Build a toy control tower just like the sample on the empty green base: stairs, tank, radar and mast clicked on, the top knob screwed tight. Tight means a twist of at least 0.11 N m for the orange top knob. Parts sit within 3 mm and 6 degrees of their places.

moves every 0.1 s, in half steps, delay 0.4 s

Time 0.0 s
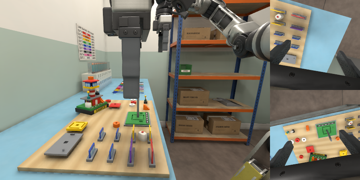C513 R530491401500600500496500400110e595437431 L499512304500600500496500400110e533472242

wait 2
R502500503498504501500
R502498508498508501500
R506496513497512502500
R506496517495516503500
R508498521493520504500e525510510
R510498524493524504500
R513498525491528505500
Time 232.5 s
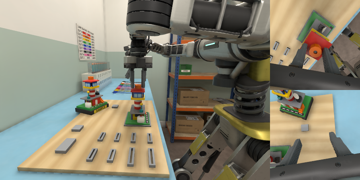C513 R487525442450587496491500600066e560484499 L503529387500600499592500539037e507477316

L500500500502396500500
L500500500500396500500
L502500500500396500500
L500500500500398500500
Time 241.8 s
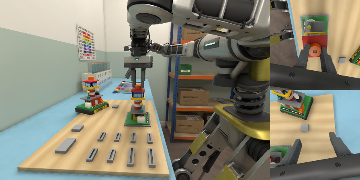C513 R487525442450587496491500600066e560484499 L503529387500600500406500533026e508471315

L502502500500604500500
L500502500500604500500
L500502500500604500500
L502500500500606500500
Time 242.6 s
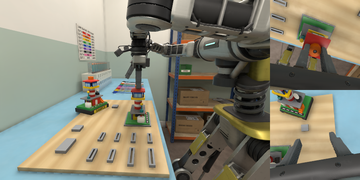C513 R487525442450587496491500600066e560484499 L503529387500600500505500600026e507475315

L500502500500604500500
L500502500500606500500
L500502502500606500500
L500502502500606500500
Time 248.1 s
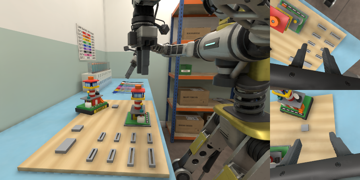C513 R487525442450587496491500600066e560484499 L505511355499600500527500404037e517471285

done
